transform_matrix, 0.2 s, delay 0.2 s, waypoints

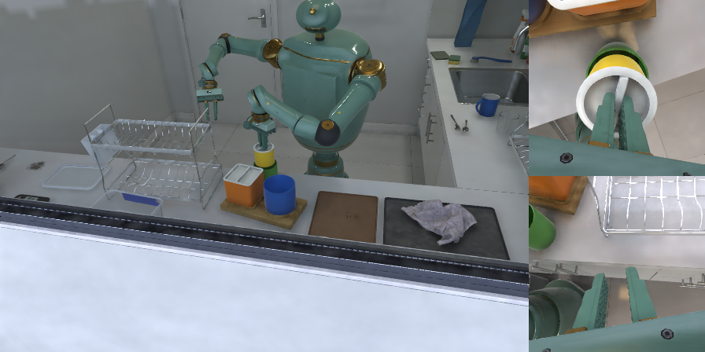R 406 -312 215, 41 41 -81, 71 -70 0, 22. L 393 -12 175, 0 0 -100, -8 -100 0, 7. Base. Camera 1330 998 994, -55 -60 -57, -70 71 -7
right matrix: 0.572 0.712 0.406 0.406 0.579 -0.702 0.415 -0.312 0.580 -0.002 -0.814 0.215; gripper: 0.022
left matrix: 0.997 -0.081 -0.002 0.393 -0.081 -0.997 0.000 -0.012 -0.002 0.000 -1.000 0.175; gripper: 0.007
base: 0.000 0.000 0.000

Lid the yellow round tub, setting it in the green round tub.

right matrix: 0.571 0.715 0.403 0.405 0.583 -0.699 0.415 -0.312 0.578 -0.002 -0.816 0.216
left matrix: 0.998 -0.069 -0.002 0.392 -0.069 -0.998 0.003 -0.012 -0.003 -0.003 -1.000 0.166; gripper: 0.000
